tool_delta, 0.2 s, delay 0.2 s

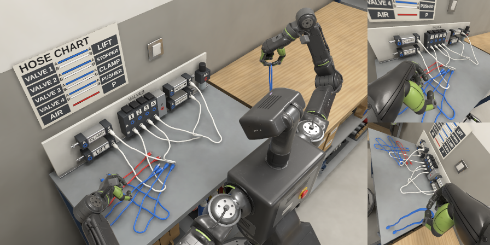R 318 784 1115, 0 100 0, -100 0 5, 0, tips 17 35 107, 19 51 109, 7 44 67, -10 41 60, -21 40 55. L -228 965 664, 59 74 31, 46 1 -89, 14, tips 17 -26 107, 17 -68 108, 7 -44 74, -10 -41 66, -21 -39 60. Base. Camera 1147, -3 70 72, 100 4 0

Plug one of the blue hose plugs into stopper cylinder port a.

R500500500500500500501t500505498i501496498m500500500r500500500l501500499 L500500500500500500501i500500500m500500500l500500500 B500500500
